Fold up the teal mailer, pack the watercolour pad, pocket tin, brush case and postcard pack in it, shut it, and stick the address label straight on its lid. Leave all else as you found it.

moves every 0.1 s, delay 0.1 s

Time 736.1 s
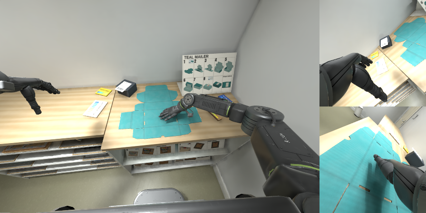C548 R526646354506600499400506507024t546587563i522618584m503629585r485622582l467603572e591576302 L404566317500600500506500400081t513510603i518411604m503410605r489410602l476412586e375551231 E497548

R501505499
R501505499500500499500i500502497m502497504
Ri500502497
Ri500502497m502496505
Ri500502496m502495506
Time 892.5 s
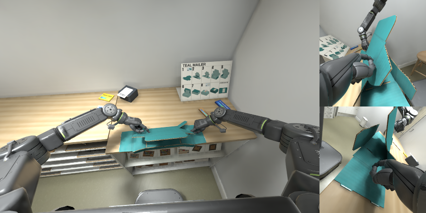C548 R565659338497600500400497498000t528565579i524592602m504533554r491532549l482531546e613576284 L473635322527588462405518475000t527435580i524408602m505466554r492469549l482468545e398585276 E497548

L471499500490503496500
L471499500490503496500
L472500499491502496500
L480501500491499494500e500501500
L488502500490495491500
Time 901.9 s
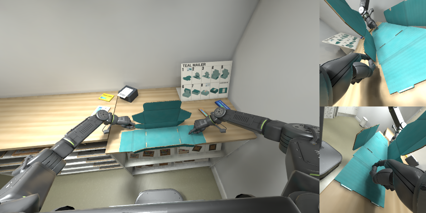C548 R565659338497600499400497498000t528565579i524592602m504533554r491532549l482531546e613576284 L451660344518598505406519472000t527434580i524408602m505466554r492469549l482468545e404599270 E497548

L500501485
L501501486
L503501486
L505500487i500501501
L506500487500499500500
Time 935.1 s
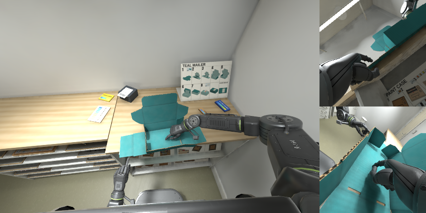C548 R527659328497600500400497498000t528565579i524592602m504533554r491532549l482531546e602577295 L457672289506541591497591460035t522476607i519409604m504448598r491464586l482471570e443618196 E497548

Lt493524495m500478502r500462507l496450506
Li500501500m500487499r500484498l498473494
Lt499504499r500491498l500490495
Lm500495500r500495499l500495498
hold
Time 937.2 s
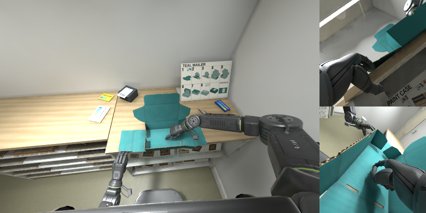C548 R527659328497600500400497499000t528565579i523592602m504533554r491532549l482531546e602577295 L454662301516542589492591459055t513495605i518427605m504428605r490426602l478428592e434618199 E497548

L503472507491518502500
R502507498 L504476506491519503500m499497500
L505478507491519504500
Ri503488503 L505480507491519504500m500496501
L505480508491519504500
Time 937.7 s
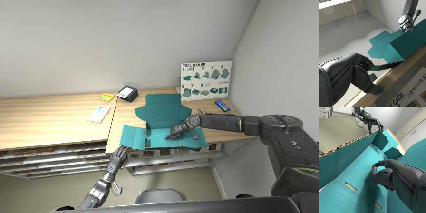C548 R527659328497600500400497499000t528565579i523592602m504533554r491532549l482531546e602577294 L456653303536554576477584451055t513495605i518427605m503428605r490426602l478428592e415611200 E497548

Ri503489503 L505481508491520505500
Ri503489503 L506482509491520506500m500496500
L507484509491519507500m500496500
L508485510492519507500
L508485511492519507500m500496500
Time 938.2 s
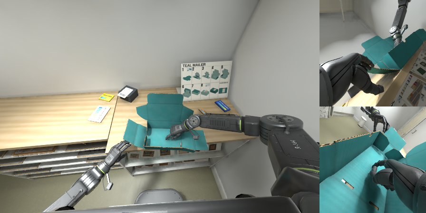C548 R527659328497600500400497499000t528565579i524591602m504533554r491532549l482531546e602577294 L459647305548564560459577450055t513495605i518427605m503427605r490426602l478427592e397601213 E497548

L508485511492519507500
L507486512492519508500
L508487513492519508500m500496501
L508488514493519508500
R503508498i502490503 L510489515494519508500
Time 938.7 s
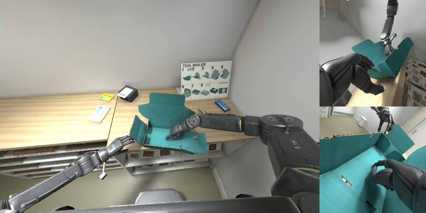C548 R527659328497600500400497499000t528565579i524591602m504533554r491532549l482531546e602577294 L463642309554574539440567457056t513495605i518427605m504427605r490426602l478427592e385589233 E497548

L512490515495520508500m498496500
L514491515495520509500
Ri502491503 L514491515495519509500
R502508497 L513492514496517508500m498495500
L510494512497513506500
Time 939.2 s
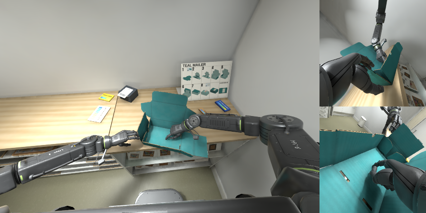C548 R527659328497600500400497499000t528565579i524593602m504533554r491532549l482531546e602577294 L468638313554582520423558471056t513495605i518427605m504427605r490426602l478427592e383580252 E497548

R502508496 L507496508498509504500m497495500
Ri503489504
hold
L501499503
Ri504487503 Lm497495500
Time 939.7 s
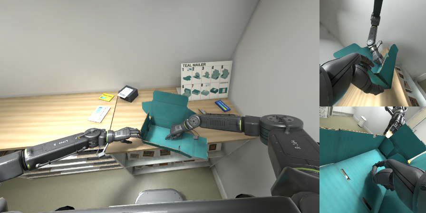C548 R527659328497600500400497499000t528565579i523593602m504533554r491532549l482531546e602577294 L470638315552584515419555477056t513495605i518427605m504427605r490426602l478427592e384579257 E497548

Ri504486503
L499500503
Ri505488503 L494501504500500500500m497494500
L487502505500501500500
L478503507500502500500m497494500
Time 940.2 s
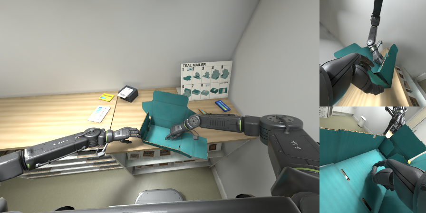C548 R527659328497600500400497499000t528565579i523593602m504533554r491532549l482531546e602577294 L468638315553584515419555477056t513495605i518427605m503427606r490426602l477427592e384578257 E497548

Ri506488503 L473504508500503500500
L471505509500503500500
L471506509
L470507509
Ri505487503 L470509508m499497500
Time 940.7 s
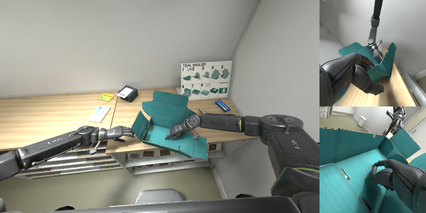C548 R527659328497600500400497500000t528565579i524593602m504533554r491532549l482531546e602577294 L457640318553583513419555480057t513495605i518427605m502424606r490426602l477427592e383578255 E497548

L471511508m499498499
L472513508m499499499
L473514508500498501500m500501499
Ri505486503 L476514507500497501500m500501500
L480512506m500502500
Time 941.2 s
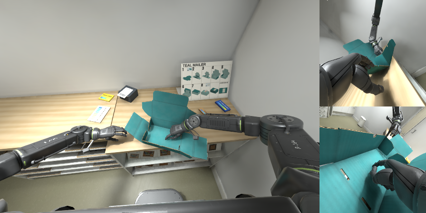C548 R527659328497600500400497500000t528565579i525593601m504533554r491532549l482531546e603577294 L444646321553584514419555479057t513495605i518427605m502424605r490426602l477426592e384579255 E497548

Ri504486504 L486508504m501502501
L492504501500499500500
Ri504485504 Lm501502500
Ri504486504
hold
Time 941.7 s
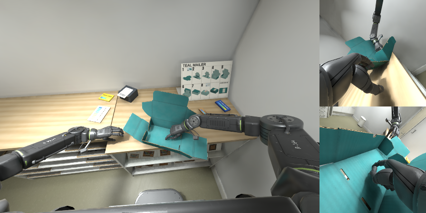C548 R527659328497600500400497499000t528565579i525593602m504533554r491532549l482531546e603577294 L441647322553584514419555478056t513495605i518427605m503427605r490426602l477426592e384580255 E497548

Ri503485504
hold
hold
hold
L502499499
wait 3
L500503502500500499500
L499507506501500498500
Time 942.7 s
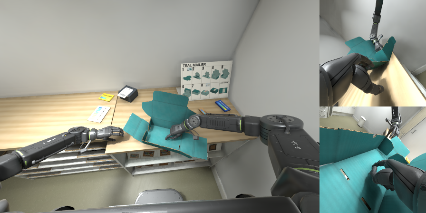C548 R527659328497600500400497499000t528565579i525593602m504533554r491532549l482531546e603577294 L441648322553583514420555478056t513495605i518427605m503427605r490426602l477426592e384580255 E497548

Ri503484503 L499510512501500496500
Ri502484503 L501511518501501496500
L503509523
L507505527501502499500
Ri502484504 L508502529500502500500
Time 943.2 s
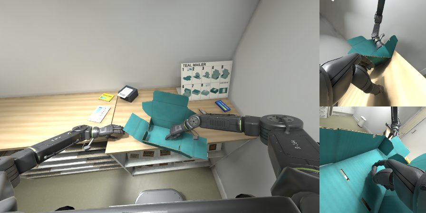C548 R527659328497600500400497499000t528565579i524592601m504533554r491532549l482531546e603577294 L442651329557581514422559479056t513495605i518427605m503427605r490426602l477426592e390586262 E497548

Ri502483504 L510499528500503500500
L514495520500504500500
L519490511501506500500
L524486503501508499500
L526484499501509499500
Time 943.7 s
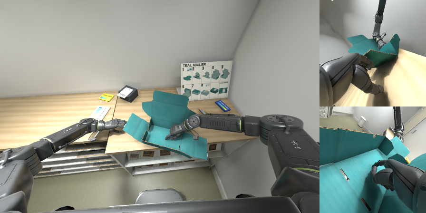C548 R527659328497600500400497499000t528565579i525592601m504533554r491532549l482531546e603577294 L448649337558580511421559485056t513495605i518427605m503427605r490426602l477426592e396588270 E497548

L528483497500509499500
L528483497500509499500
Ri501483505 L528482497500509500500
Ri501482505 L528483497500509500500
Ri501483505 L529483497500509501500
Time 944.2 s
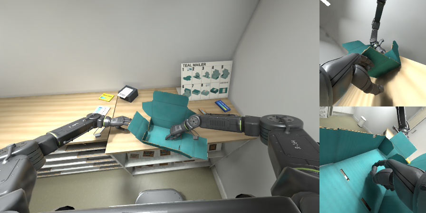C548 R527659328497600500400497499000t528565579i524592602m504533554r491532549l482531546e603577294 L458643336560580503420560495056t513495605i518427605m503427605r490426602l477426592e397586274 E497548

L530486496500510502500m500499500
Ri502484504 L530487496500510502500
Ri502483504 L530488495500510503500
L530489495500509503500m500499501
L531492495500509504500
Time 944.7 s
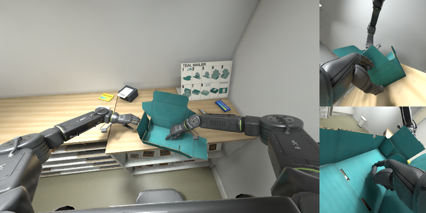C548 R527659328497600500400497499000t528565579i524592602m504533554r491532549l482531546e603577294 L470638334557582495418557506056t513495605i518427605m503427605r490426602l477426592e401584279 E497548

L531494495501509504500
Ri502484503 L530496494501510503500
L526499495501509503500m500500499
L522501496500507502500i500496500
L515502497500505502500i500494500
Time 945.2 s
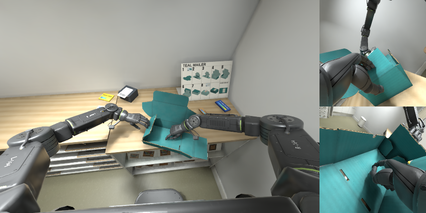C548 R527659328497600500400497499000t528565579i524592602m504533554r491532549l482531546e603577294 L481637332552584489417554517054t513495605i517430605m503427605r490426602l477426592e406583285 E497548

hold
Ri502485503 Li500493500
hold
hold
Ri501484504
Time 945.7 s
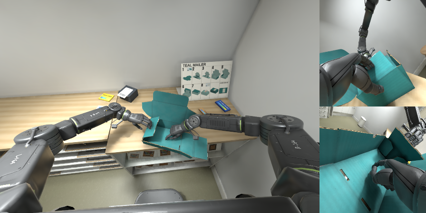C548 R527659328497600500400497499000t528565579i524592602m504533554r491532549l482531546e603577294 L482637332552585488417553519057t513495605i517426605m503426605r490426602l477426592e407583286 E497548

L502502499t500498500i501500500m500501500r500502500l499500500
L504503500500501501500t500492500i500504500m500502500
L507506499501502502500t500485499i500507500m500504500
L510508499501503503500t500483499i500510500m500505500l500499499
Ri501484504 L511511498501503504500t500505500i500501500m500500501l500497499
L511514498502502506500
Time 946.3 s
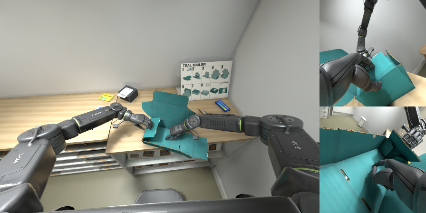C548 R527659328497600500400497499000t528565579i524592602m504533554r491532549l482531546e602577294 L484638332550586487417552521038t513481604i518431605m503430605r490428602l477428593e410584288 E497548

L509516498502501508500l500497499
L508516498503500511500m500497500l499497499
L506515498504500515500m500497500
L505515498505500518500
L504514499505500518500
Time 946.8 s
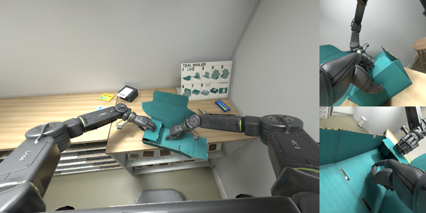C548 R527659328497600500400497499000t528565579i524592602m504533554r491532549l482531546e602577294 L487645331535593490410537524055t513493605i518427605m503425605r490428602l477427592e412582290 E497548

L502512500505500516500m500502501
Ri502484505 L501509500504500512500i500502500
Lm500502500
Lm500502500
hold
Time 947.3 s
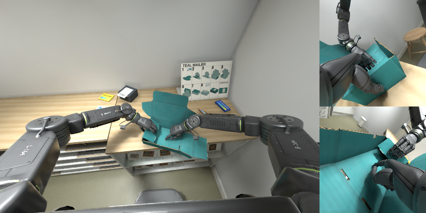C548 R527659328497600500400497499000t528565579i524593602m504533554r491532549l482531546e602577294 L487648332521598494406522525054t513493605i518428605m503427605r490428602l477426592e413578293 E497548

Ri501483504 Lm500502500
Ri501482504
L500501499t500497500m500501500r500502500l500501500
Ri501483504 L500503499501500503500t500495500m500500499r500505500l500503500
Ri501483503 L500506499501500507500t500499500m500501500r500506500l500504500
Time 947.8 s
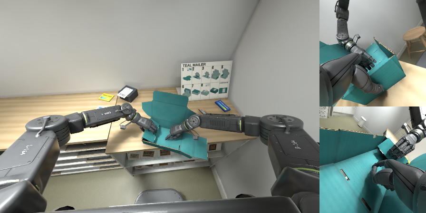C548 R527659328497600500400497499000t528565579i524592603m504533554r491532549l482531546e602577294 L487649331520598495405520525050t513491605i518428605m503428605r490430602l477430593e413578293 E497548

L499509499502500509500t500493500i500505500m500502500r500504500l500503499
Ri501484503 L498510499502500510500r500501500e507490508
Ri502485503 L498508499502500507500t500493499i500506500m500503500r500501500l499501498
Lt500495499i500506500m500504500l499502499
hold
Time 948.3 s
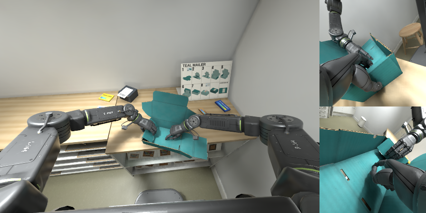C548 R527659328497600500400497499000t528565579i524593601m504533554r491532549l482531546e602577294 L486651332511599497404511526043t513486604i518430605m503430605r490431602l477434592e414575295 E497548

Lt500497500m500504500r500502500
Ri501484504
Ri501483504
L499504500500500502500m500503500
L497505500501500504500
L496507500501500506500r500502500
Ri502483505 L496508500502500507500
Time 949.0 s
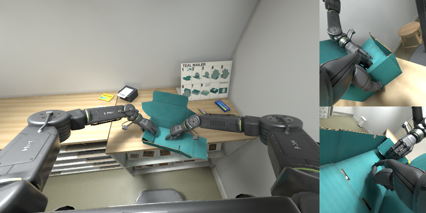C548 R526659328497600500400497499000t528565579i524593601m504533554r491532549l482531546e602577294 L486651332507600498404508526042t513485604i518431605m503430605r490432602l476435592e415574296 E497548

L496508500
L496508500501500505500
Lt500497500r500501500
Ri502483504
hold
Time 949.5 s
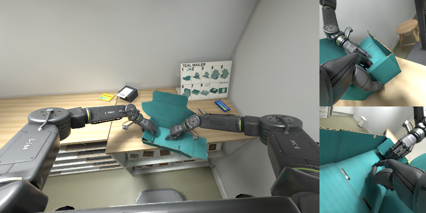C548 R526659328497600500400497499000t528565579i524593602m504533554r491532549l482531546e602578294 L486651332504600499404504526042t513484604i518430605m503429605r490432602l476435592e415573297 E497548

Lr500501500
L496508500500499501500
Ri502483504 L495507500499499500500
L495506501499500498500
Ri502482504 L494505501498500495500
L494503501497500492500r500501500
L494501501497500490500
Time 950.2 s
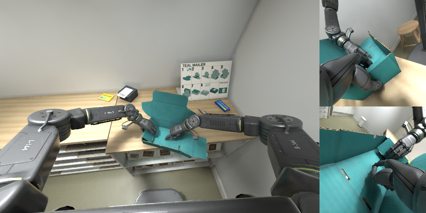C548 R526659328497600500400497499000t528565579i524593602m504533554r491532549l482531546e602578294 L485652332509600498404509526042t513484604i518429605m503429605r490431602l476435592e414576295 E497548

L494499501497500489500
L494498501497499489500t500499500
L495497500497499489500
L496496500498499490500
Ri501482503 L497496500498500492500
